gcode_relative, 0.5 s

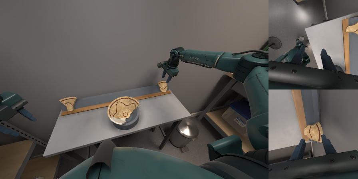R 585 -395 136, 20 -1 -98, 97 11 19, 47. L 366 330 212, 0 -1 -100, 87 -49 0, 47. Base. Head -15 42. Camera 110 -22 530, 72 -19 -67, -26 -97 0

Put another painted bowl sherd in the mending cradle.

T1 G91 G1 X24.7 Y-8.8 Z-29.9 A1.9 B0.8 C-5.5 S47.1
